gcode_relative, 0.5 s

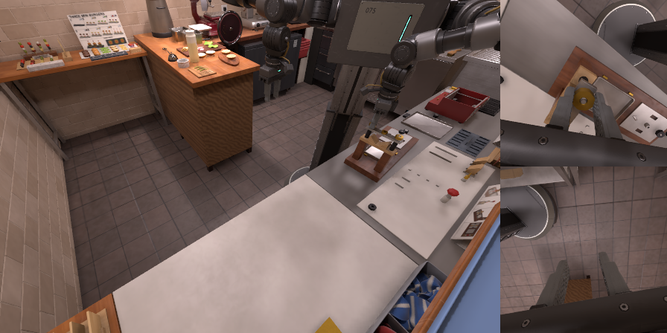R 432 -351 1182, 0 0 -100, 89 -45 0, 42. L 337 72 1088, 0 0 -100, -98 17 0, 26. Base. Camera 1214 -164 1580, -66 -24 -71, -34 94 0

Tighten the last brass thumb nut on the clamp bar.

T2 G91 G1 X0.2 Y-0.6 Z-0.1 A0.0 B-0.1 C-60.2 S0.0
